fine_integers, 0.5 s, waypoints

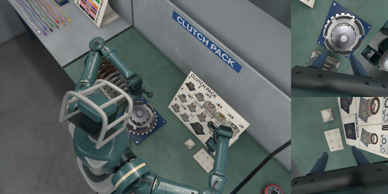R 488 -300 1022, 0 -1 -100, 100 7 0, 68. L 302 144 1054, -1 1 -100, -95 -33 0, 64. Base. Camera -36 -442 2328, 27 40 -88, 82 -58 -1
48833,-29992,102165,21413,22902,-84,6825,30211,14388,105439,-25545,18221,170,6435,0,0,0

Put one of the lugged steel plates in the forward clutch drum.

48830,-29998,102180,21413,22898,-95,6825,30492,21364,107038,-29881,9638,176,6435,-3,5,1
